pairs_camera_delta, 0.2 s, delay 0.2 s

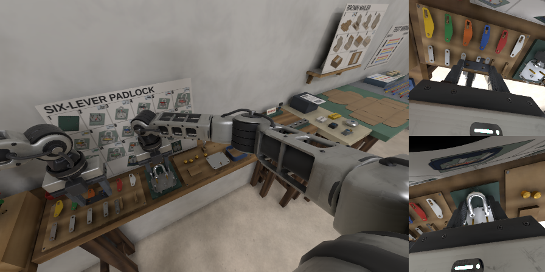R -169 123 575, 0 77 64, 88 -31 37, 51. L -313 172 443, 0 77 64, 88 -30 37, 57. Base. Camera 488, 0 -77 -64

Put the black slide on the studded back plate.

R: position x=+2 y=-18 z=-14 | L: position x=+5 y=-2 z=+2 grip=-6 | base forward=+0 left=+0 turn_left=+0.0
